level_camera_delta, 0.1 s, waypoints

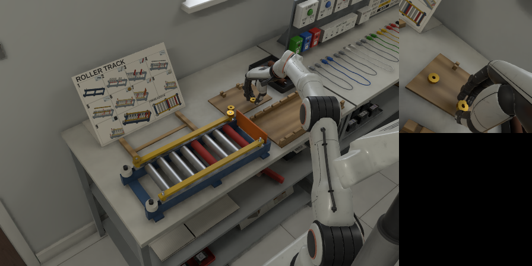R 242 1056 1304, -2 100 3, -60 -4 80, 19, tips 22 46 177, 34 87 178, 8 85 178, -15 61 79, -31 59 72. Base. Camera 1106, 0 70 72, 100 0 0

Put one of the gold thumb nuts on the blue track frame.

R497466451499544500485t501514496i499493498m500492497r500500500l501500500 B499501500
